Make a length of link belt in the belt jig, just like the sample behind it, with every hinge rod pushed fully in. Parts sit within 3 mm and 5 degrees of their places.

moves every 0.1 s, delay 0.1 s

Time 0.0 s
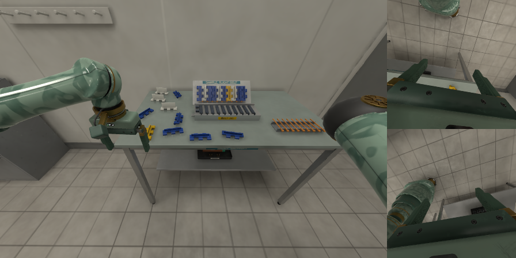C540 R642590263501600499600499495110e579538299 L448582319500600500400500505110e386539284 E504539

hold
R500499499
R501499499
R502497498499501499500 L500499499
R503495497497503498500
R504494496496504498500
R505492495496504497500e499509501
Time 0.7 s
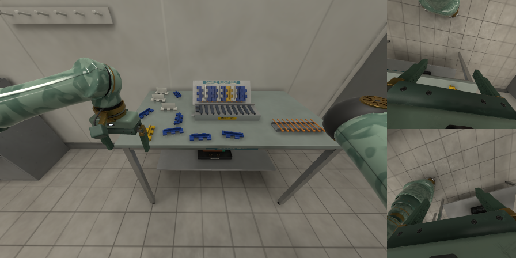C540 R643588262502600497600498493110e578538299 L448582319500600500400500505110e386539284 E504539

R506490494495505496500e499512501
R506488494494506495500e500513500
R506485494494507494500e499513500
R507483494493507493500e498514500
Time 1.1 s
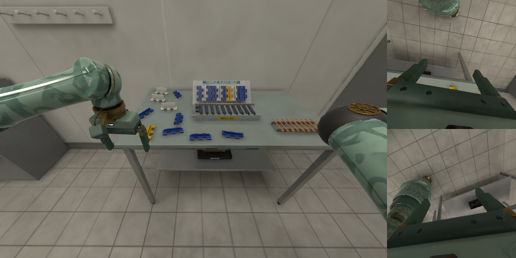C540 R645584260508599489599491486110e578543299 L448582319500600499400500505110e386539284 E504539

R507482495492508492500e498516500
R507480497491509491500e499519499
R505478498491509490500e498520499
R504476499491510488500e497521498
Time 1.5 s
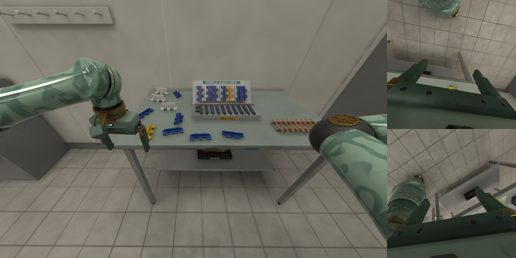C540 R648576258517596476594477476110e577550299 L448582319500600499400500505110e386539284 E504539

R503475502491510487500e497523497
R501473505490510486500e497525496
R499473508490510484500e496526495
R496473512490510482500e496528494
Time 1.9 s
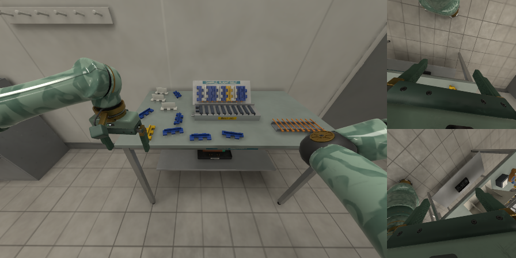C540 R649566259529588462585458468110e576560298 L448582319500600500400500505110e386539284 E504539

R494473514490510480500e497529492
R494472513489509478500e501530489
R497467509487507476500e510530486
R500459503482506474500e521530481
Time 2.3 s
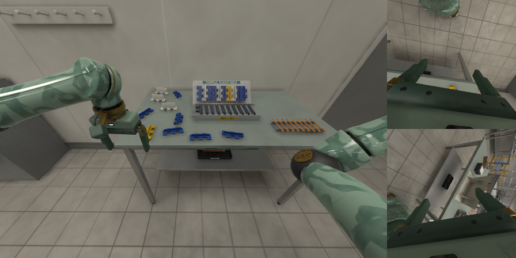C540 R647554265545570444563431465110e575572295 L448582319500600499400500505110e386539284 E504539

R502451499477506472500e533528476
R499445500472505471500e541525470
R493444507469505471500e545522465
R484447518466505469500e546518461
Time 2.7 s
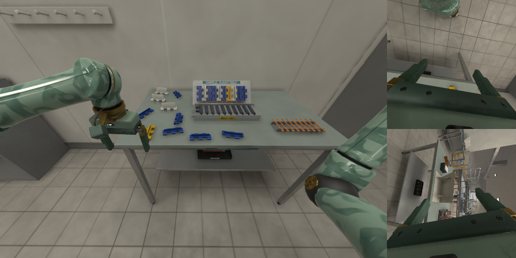C540 R646532267561520423520403491110e588584285 L448582319500600499400500505110e386539284 E504539

R476456529463505469500e545514457
R470469540461504469500e545508453
R464483550459503467500e544501450
R459497556458502466500e542493452
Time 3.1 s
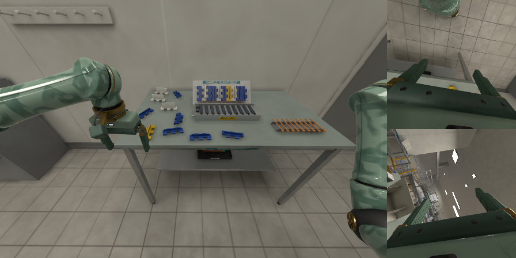C540 R636513280549451428475413543110e607590267 L448582319500600499400500505110e386539284 E504539

R454504560458500466500e539483459
R450503560461498467500e534473471
R447500557465495468500e529465483
R447504556465495468500e527461487
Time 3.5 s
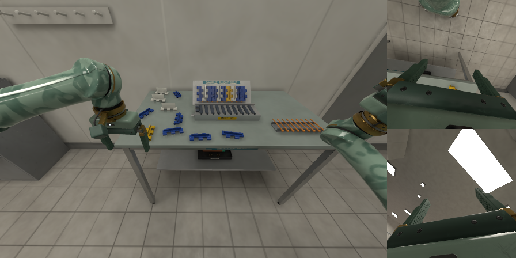C540 R615514306510404474444473578110e623584251 L448582319500600499400500505110e386539284 E504539

R455515552464496470500e524461485
R466524544464496473500e522459482
R474523526468492478500e520456479
R479511502475486485500e517456477
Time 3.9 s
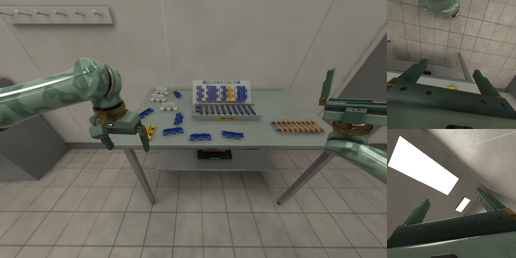C540 R596521328467409524440540569110e633568246 L448582319500600499400500505110e386539284 E504539

R484498481480480493500e514458472
R490493468481478500500e511463466
R496493461481479504500e508469459
R502495459482481508500e503477456
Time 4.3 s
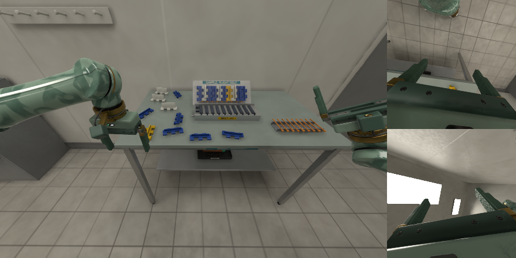C540 R589524323448425540431565533110e640550234 L448582319500600499400500505110e386539284 E504539

R506497461482483512500e500487455 Le500501500
R508500475482491512500e497498458 Le501500500
R507503504484505503500e498504474
R505508531486516490500e500504495
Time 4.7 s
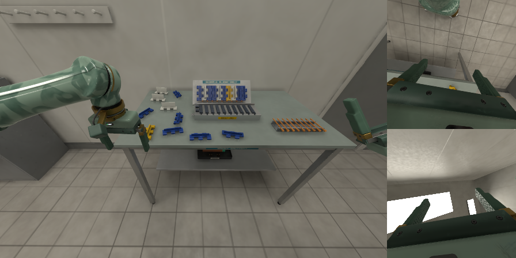C540 R591523308450429550418557498110e640544214 L448581319500600499400500505110e386539284 E504539

R504513545487520482500e501502507
R505514547486520480500
R506515541485518480500
R507517535485515479500
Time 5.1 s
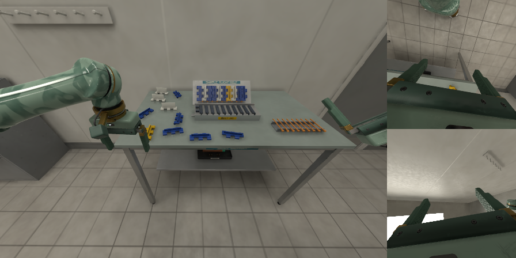C540 R593529325453453575432573504110e640545216 L448582319500600499400500505110e386539284 E504539

R506518530484512479500
R505519524484509479500 L500500500
R504520518484506479500
R503519513483503480500
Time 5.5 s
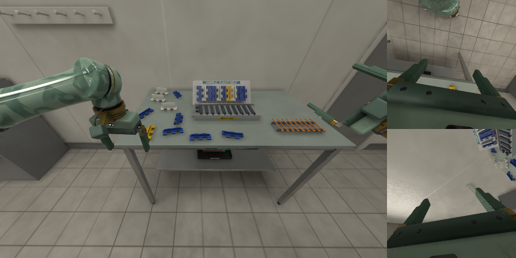C540 R595538339458486590458591495110e641544220 L448582319500600500400500505110e386539284 E504539

R502518507483501481500
R500518501484498481500
R498517497484496480500
R497515493485494481500
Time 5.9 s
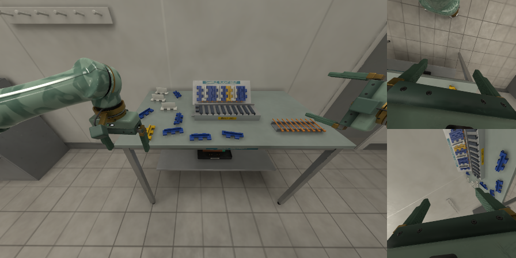C540 R596547342460521589486595472110e641543225 L448582319500600499400500505110e386539284 E504539

R496514488486491482500
R496512485486489482500
R497509482487488483500
R496507480489487484500
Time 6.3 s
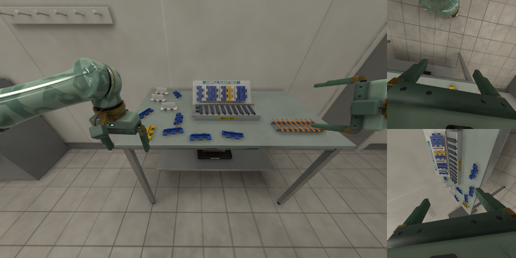C540 R594553337459550576518586453110e640542229 L448582319500600499400500505110e386539284 E504539

R497505479490486484500
R498503478490484484500
R500501478491484485500
R501499478492484485500
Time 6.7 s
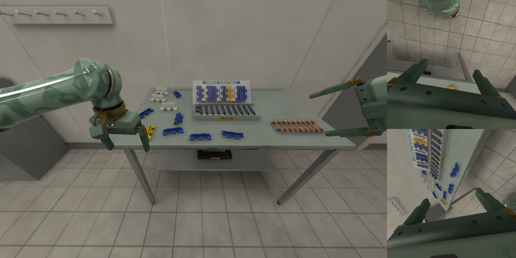C540 R593555328459571558548570448110e640540233 L448582319500600499400500505110e386539284 E504539

R503500479493484486500
R506501479493484486500
R509503479493484486500
R513506480493485487500
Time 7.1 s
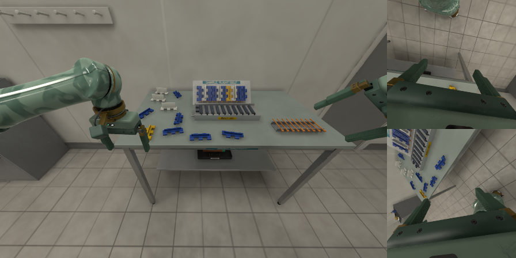C540 R595555319464584540574552457110e639538235 L448582319500600499400500505110e386539284 E504539

R516508481493487487500e500495499 Le499500500
R519511482493488487500
R520512482493489488500
R521513483492490489500
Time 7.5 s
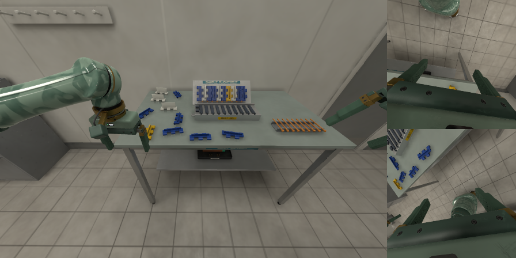C540 R602558310475593525590533471110e639537235 L448582319500600499400500505110e386539284 E504539

R521512484492491489500
R520512485493492490500
R519511487493493491500
R517509488494493492500
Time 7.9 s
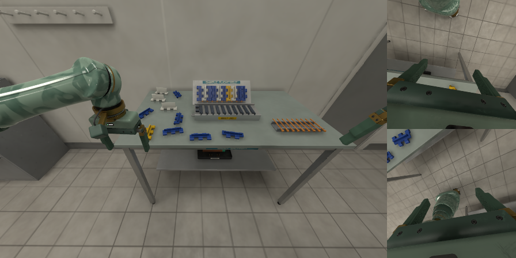C540 R611563303487598512597515482110e640538234 L448582319500600499400500505110e386539284 E504539

R515508489495494494500
R513506491495495495500e499499497
R510505493496496495500e499498498
R507503494497497496500e499499498
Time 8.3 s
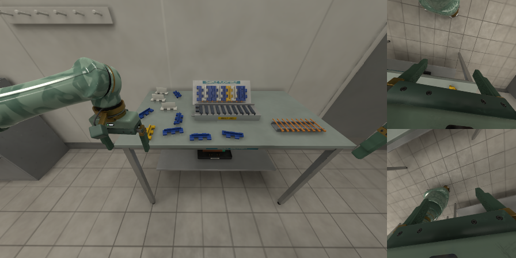C540 R618567299496600504599505491110e640538233 L448582319500600499400500505110e386539284 E504539

R506502495498498498500e499501499
R504501497499498499500e499501499
R502500499499499499500e500500500
Re499499501
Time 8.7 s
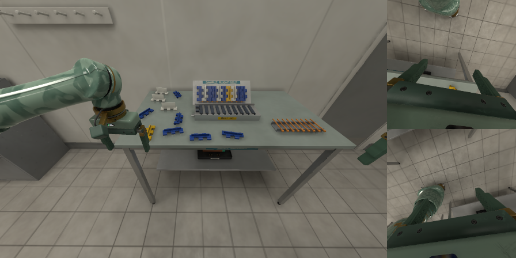C540 R620568297499600500600501495110e640538232 L448582319500600499400500505110e386539284 E504539

hold
hold
E502501
E519508
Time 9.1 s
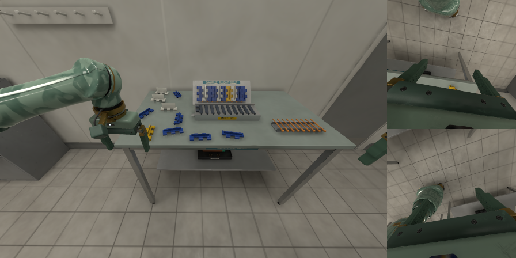C540 R620568297500600500600500495110e640538232 L448582319500600499400500505110e386539284 E504539

E546519
E571530
E580534
E567528
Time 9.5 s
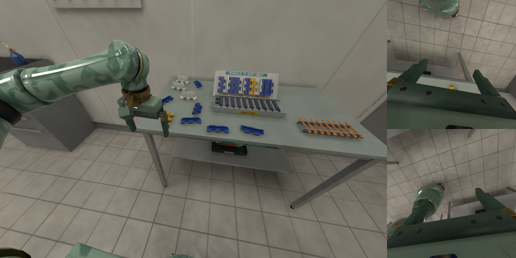C545 R632566273500600500597500475110e638536205 L467580329499600500403500525110e400537307 E515544

hold
hold
hold
hold
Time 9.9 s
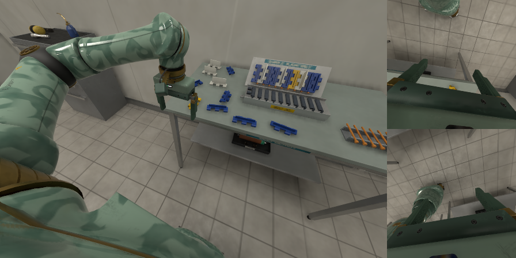C550 R638565249500600500591500458110e632534181 L486578334499600500409500542110e416535325 E526549

hold
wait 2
L500492500
L500486500
L500489499
